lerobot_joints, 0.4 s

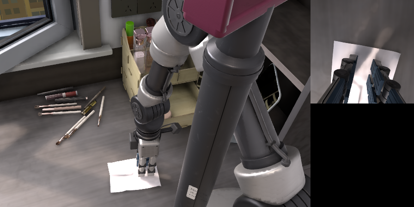R joints -60 39 128 0 13 118, 209 315 32, 0 0 -100, -84 -54 0, 24. Torso joints 13. Camera -296 117 845, 66 24 -71, 41 -91 7
{"j1.pos": -60.4, "j2.pos": 39.0, "j3.pos": 127.7, "j4.pos": 0.2, "j5.pos": 13.2, "j6.pos": 117.7, "grip.pos": 20, "t1.pos": 13.5}

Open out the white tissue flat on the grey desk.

{"j1.pos": -60.5, "j2.pos": 41.2, "j3.pos": 127.2, "j4.pos": 0.6, "j5.pos": 11.5, "j6.pos": 117.5, "grip.pos": 20, "t1.pos": 13.5}
